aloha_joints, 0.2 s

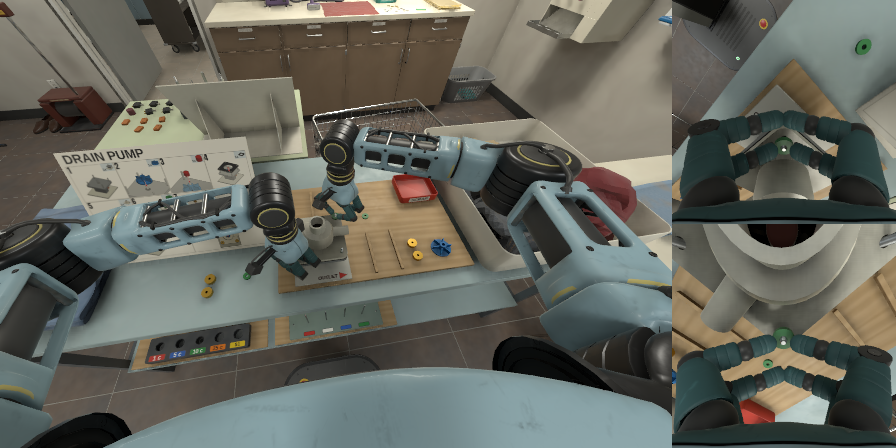R joints 82 26 -90 88 83 -86 17, 499 -78 99, 0 0 -100, 71 71 0, 11, tips 19 -14 108, 19 13 108, -19 6 108, -19 -6 108. L joints 73 31 -85 117 75 -93 -50, 369 53 99, 0 0 -100, 71 70 0, 0, tips 19 5 108, 19 -7 108, -19 -13 107, -19 14 107. Torso joints 713. Base. Head -9 54. Camera 126 -11 583, 57 -9 -82, -15 -99 0
[1.280, 0.542, -1.487, 2.038, 1.314, -1.620, -0.880, 0.00, 0.019, 0.005, 0.108, 0.019, -0.007, 0.108, -0.019, -0.013, 0.107, -0.019, 0.014, 0.107, 1.436, 0.454, -1.578, 1.527, 1.444, -1.497, 0.295, 0.10, 0.019, -0.014, 0.108, 0.019, 0.013, 0.108, -0.019, 0.006, 0.108, -0.019, -0.006, 0.108, 0.713, 0.000, 0.000, 0.000, -0.152, 0.951]

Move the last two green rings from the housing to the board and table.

[1.297, 0.541, -1.467, 2.045, 1.340, -1.642, -0.876, 0.00, 0.019, 0.004, 0.107, 0.019, -0.004, 0.107, -0.019, -0.012, 0.107, -0.019, 0.012, 0.107, 1.455, 0.460, -1.570, 1.540, 1.461, -1.516, 0.299, 0.06, 0.019, -0.012, 0.108, 0.019, 0.012, 0.107, -0.019, 0.004, 0.107, -0.019, -0.003, 0.107, 0.713, 0.000, 0.000, 0.000, -0.152, 0.950]
